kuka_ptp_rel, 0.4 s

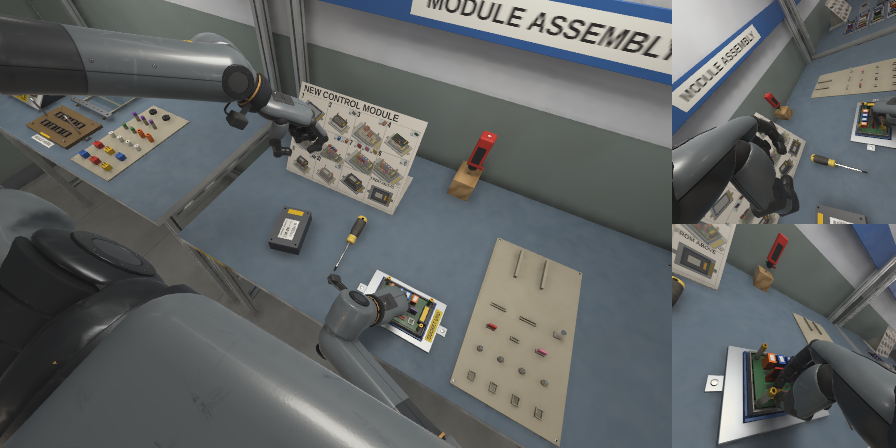R joints 5 0 -68 75 -36 -87 111, 392 45 911, 9 -2 -100, 80 -59 9, 0, tips 16 38 123, 24 58 124, 6 45 63, -14 43 56. L joints 18 110 -30 126 110 -33 -16, 488 329 1224, 0 0 -100, -76 65 0, 16, tips 18 -24 108, 26 -69 109, 6 -44 75, -13 -40 67. Torso joints 907. Base. Head 29 56. Camera 113 35 1650, 49 27 -83, 48 -88 0

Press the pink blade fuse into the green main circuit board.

R: PTP_REL {A1 -1.72, A2 3.41, A3 1.92, A4 12.19, A5 -0.92, A6 -5.17, A7 -7.33}
R: SET_thumb({thumb_x 0.6, thumb_y -3.2, thumb_z 0.0})
R: SET_middle({middle_x 0.0, middle_y -1.0, middle_z 7.1})
R: SET_ring({ring_x -0.1, ring_y -1.0, ring_z 5.1})
L: PTP_REL {A1 0.06, A2 -0.28, A3 0.04, A4 -0.06, A5 -0.38, A6 -0.22, A7 0.28}
L: GRIP(16.5)
